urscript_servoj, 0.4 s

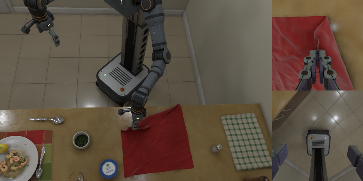R joints 106 -23 11 7 -116 25, 607 27 406, 0 0 -100, 0 -100 0, 106. L joints 27 45 71 34 -86 -56, 558 565 75, 25 18 -95, -63 -71 -30, 3. Torso joints 807. Camera 918 759 1295, -39 -24 -89, -66 75 8
servoj([1.8489, -0.3999, 0.1933, 0.1181, -2.0170, 0.4366]) # right
rq_move(0) # right
servoj([0.4658, 0.7904, 1.2422, 0.5945, -1.5014, -0.9827]) # left
rq_move(249) # left
set_torso([0.807])

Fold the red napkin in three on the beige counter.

servoj([1.8500, -0.3998, 0.1907, 0.1185, -2.0159, 0.4364]) # right
servoj([0.4674, 0.7878, 1.2355, 0.5817, -1.4808, -1.0234]) # left
rq_move(244) # left
